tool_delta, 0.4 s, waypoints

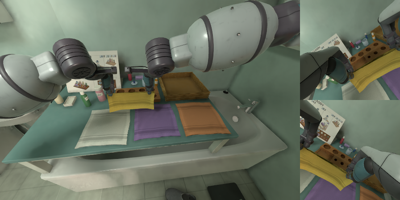R -4 328 456, -1 100 9, -9 -9 99, 0, tips 22 46 154, 29 64 155, 7 61 154. L -200 326 438, -1 100 9, 9 9 -99, 0, tips 21 -46 153, 28 -65 155, 6 -64 154. Base. Head -6 41. Camera 526, 0 66 75, 100 0 0

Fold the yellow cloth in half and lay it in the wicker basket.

R500500500t504535485i499474488m500491494 L500500500t504467485i501521490m501510495 B502481499
